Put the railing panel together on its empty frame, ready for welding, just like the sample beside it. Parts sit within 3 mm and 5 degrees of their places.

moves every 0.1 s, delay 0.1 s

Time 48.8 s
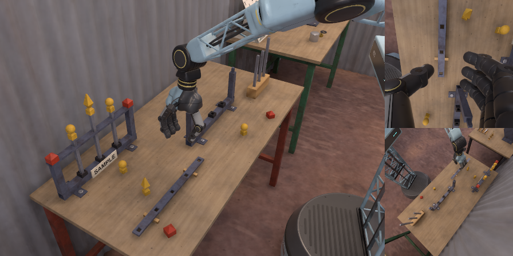C538 R493690482491599492415496552052t500459676i530534678m500534678r470534678e578552436

R491544471505500498500t500503500m500499500r500499500e499543482
R492544474504500498500t500507499i500497499m500497499r500497499e499542486
R493543477503500499500t500502500i500501500m500501500r500501500e498541490
R494540478503500499500t500501500i500501500m500501500r500501500
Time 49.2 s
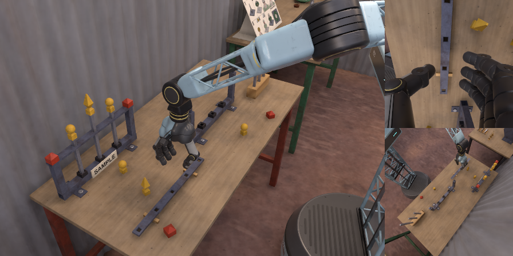C538 R489709470495600499414496552046t500463676i530533678m500533678r470533678e577571428

R495534481
R496527486
R497519491500500501500
R498512493
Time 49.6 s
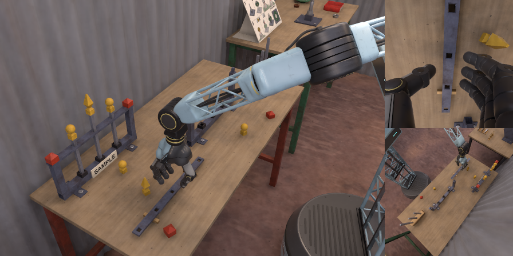C538 R487723463497600502415496552047t500463676i530534678m500534678r470534678e577585426

hold
hold
R500499501
hold
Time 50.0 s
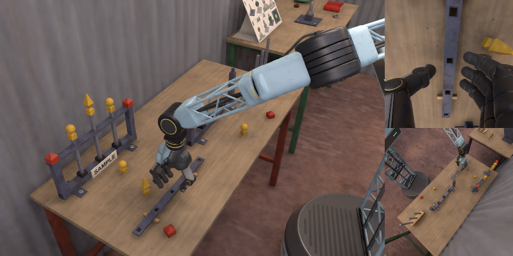C538 R487725462496600502414496552047t500463676i530534678m500534678r470534678e577587426

R499501500
R498502500
R497504499
R497504499e499509500
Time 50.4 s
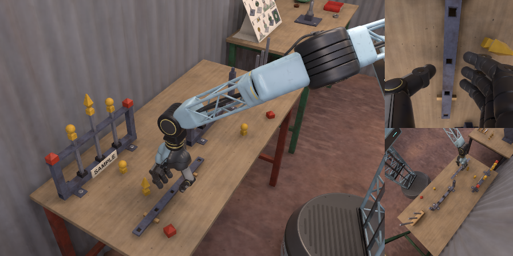C538 R486726462496600502414496552047t500463676i530534678m500534678r470534678e576587426

R498505499
R499505499
R498505499500500500500
R498505500
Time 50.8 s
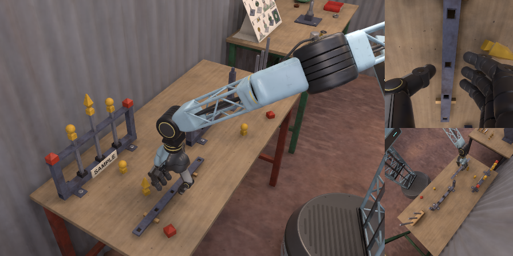C538 R485728461496600502415496552047t500463676i530534678m500534678r470534678e576590426

R499506500
R500506500
R500505500
R500505500
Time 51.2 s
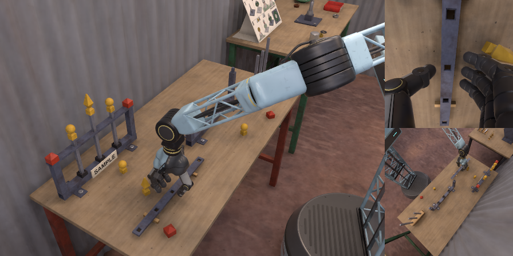C538 R485730461496600502414496552047t500463676i530534678m500534678r470534678e576593427

R500506500
R500506501
R500505501
R500505500
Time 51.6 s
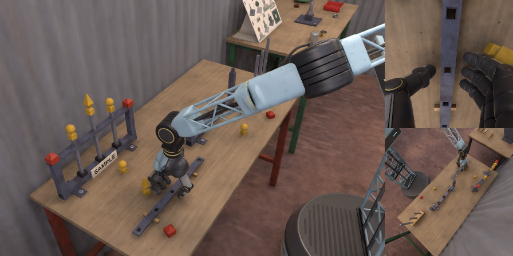C538 R485733461496600502414496552047t500463676i530534678m500534678r470534678e575594428

R500504500
R500504500
R500503500
R500500500
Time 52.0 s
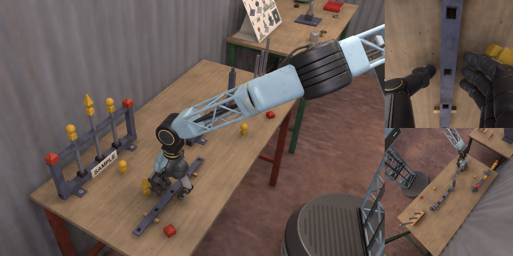C538 R485734461496600502414496552047t500463676i530534678m500534678r470534678e575596428

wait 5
Rt500502500i500498500m500498500r500498500
Ri500499500m500499500r500499500
Rt500509498i500495499m500495499r500496499
R500499501t500516496i500492498m500492498r500492498
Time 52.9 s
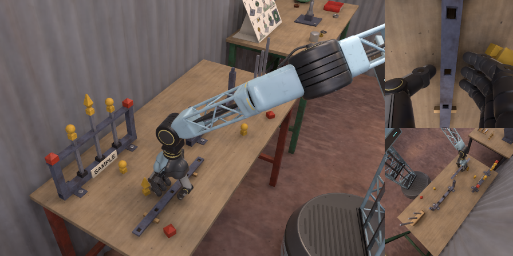C538 R485734461496600502414496552046t500464676i530533678m500533678r470533678e575595428

Rm500492498
Rt500519494i500489498m500489498r500489498
Rt500518494i500490498m500490498r500490498
Rt500517494i500489498m500489498r500489498
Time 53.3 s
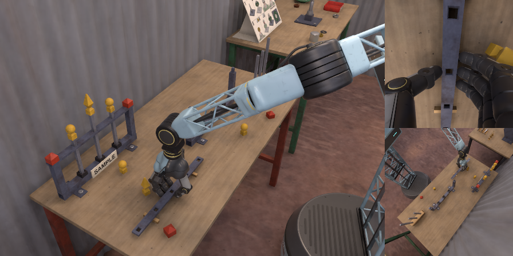C538 R485734461496600502414496552024t500477673i530525676m500525676r470525676e575595428

Rt500518494m500489498
R500500500i500489498r500489498
Rt500519493m500489497
Rt500520492i500489497m500488497r500489497
hold
R500499500
R500497500
R500492500
R500486500
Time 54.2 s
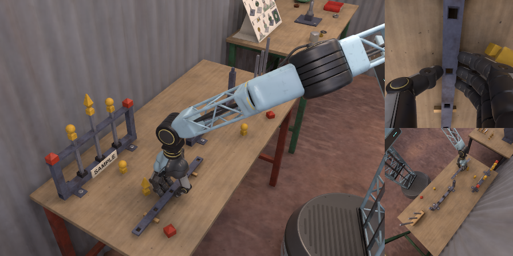C538 R485734461496600502415496552022t500478674i530523677m500523677r470523677e575595428

R500481500
R500479501
R500486500
hold
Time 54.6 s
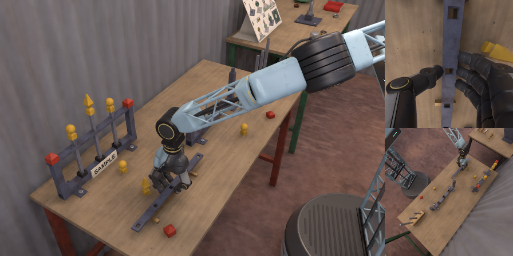C538 R485728461496600502414496552022t500478674i530523677m500523678r470523677e576590427

R501499500
hold
hold
hold
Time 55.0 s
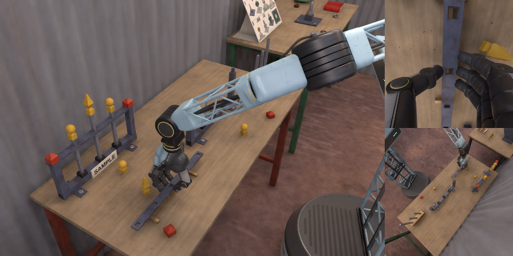C538 R485727461496600502414496552022t500478674i530523677m500523678r470523677e576589427

R500497501
hold
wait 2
R503489506
R505479513e502484498
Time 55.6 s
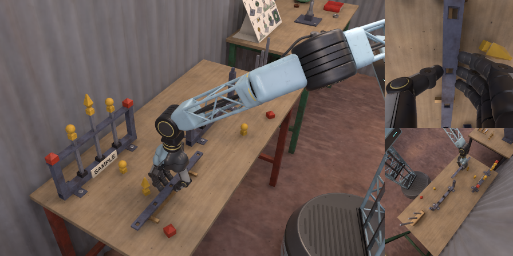C538 R485727461496600502414496552022t500478674i530523677m500523678r470523677e576589427

R506467519e503476498
R508461524
R509457528
R510455530
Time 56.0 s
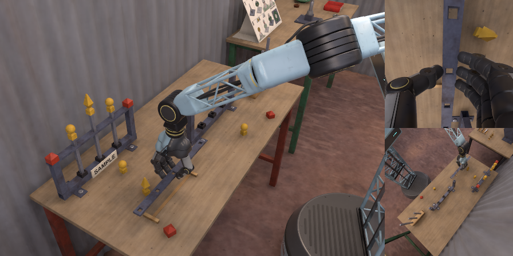C538 R487715469496600502414495552022t500478674i530523677m500523678r470523677e576579427

R510454530e503468505
R511454531e504470505
R512457534
R512460538
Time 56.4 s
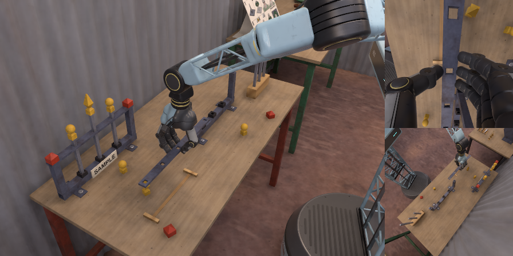C538 R491696481496600502414495552022t500478674i530523677m500523678r470523677e578564430

R513465542
R514470544e497479517
R515476547
R516481549
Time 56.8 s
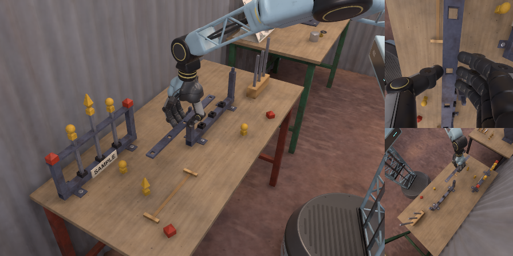C538 R497682499496600501414496552022t500478674i530523677m500523678r470523677e578551437

R517486550e492488524
R517490551e491493523
R517495551
R517497551501501500500t500519492i500488496m500487495
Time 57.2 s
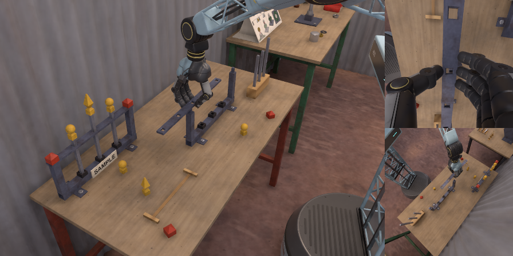C538 R504676520496600501414496551022t500478674i530523677m500523678r470523677e574545447

R517498552e489498530
R517499551e489501530
R517502551e488502533
R516504551e489502534
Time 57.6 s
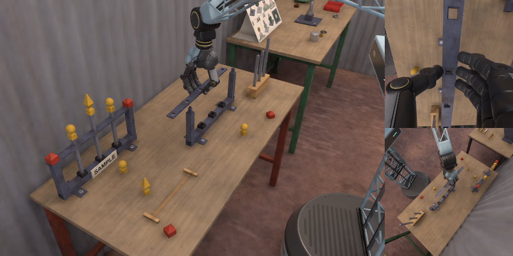C538 R511677542496600502415496552022t500478674i530523677m500523677r470523677e569544461

R516506548e489505534
R515509542e490507531
R512510535e491509527
R509510528501500500500
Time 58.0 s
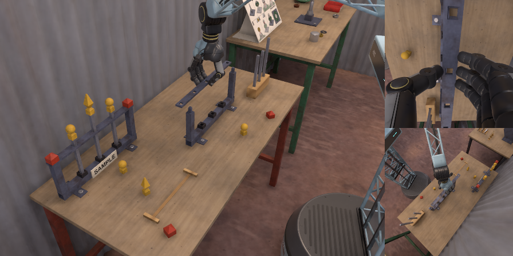C538 R518680563496600502415496552022t500478674i530523677m500523677r470523677e564546475

R507508519
R505505512
R503502506
hold
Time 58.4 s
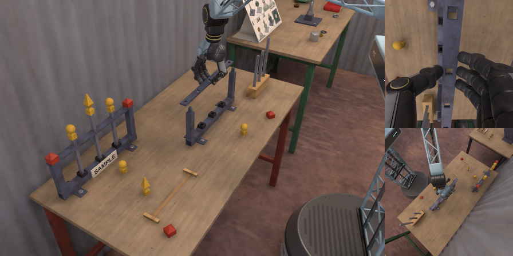C538 R521685572496600502415496552022t500478674i530523677m500523677r470523677e562549483

hold
hold
hold
hold
R502498499
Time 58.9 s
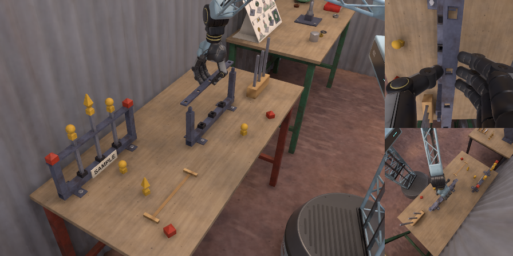C538 R521685573496600502415496552022t500478674i530523677m500523677r470523677e562550483

R504498498
R505498497
R505498497499500500500
R505499497
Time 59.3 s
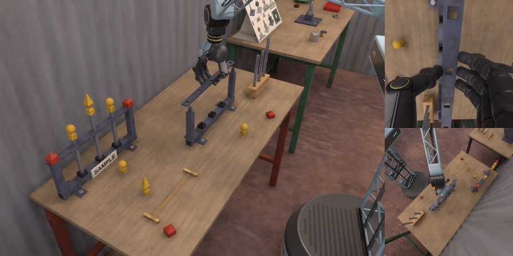C538 R523685572496600502415495552022t500478674i530523677m500523677r470523677e562549483

R505499498
R505499497
R504499497
R504500498
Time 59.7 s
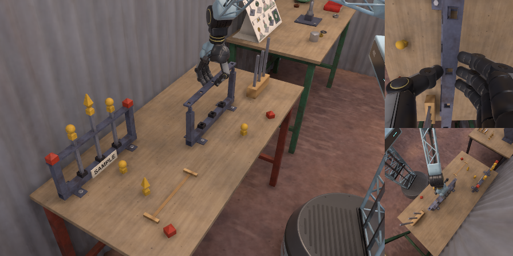C538 R525686571496600502415496552022t500478674i530523677m500523677r470523677e563548483

R504501498
R503502499499500500500
R501502499e498505501
R500503500
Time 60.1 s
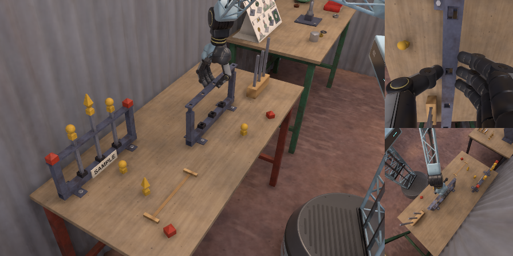C538 R526687570496600501415496552022t500478674i530523677m500523677r470523677e563548483

R500503500
R501503500
R501503501
R501503500
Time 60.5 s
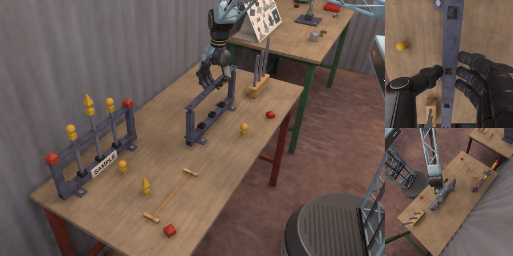C538 R526689570496600501415496552022t500478674i530523677m500523677r470523677e562550483

R500503500
R500503500
R500503500
R501503500
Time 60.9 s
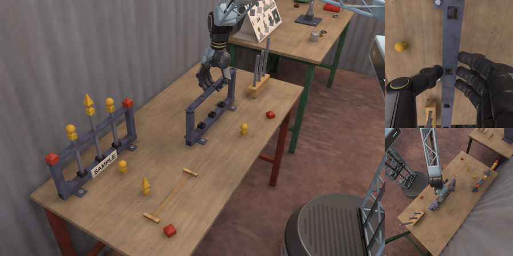C538 R526692570496600501415497552022t500478674i530523677m500523677r470523677e561551484

R501503500
R500503500
R500503500
hold
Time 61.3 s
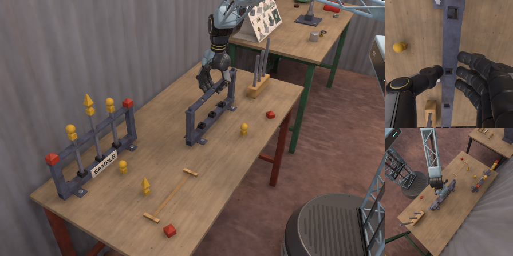C538 R526694570496600501415497552022t500478674i530523677m500523677r470523677e561552484

hold
R500503500500500500500t500514495i500494498m500488496r500494498
Rt500508500i500505503m500498501r500503501
Rt500480509i500543506m500518505r500535508
Rt500450508i500578495m500540506r500580494
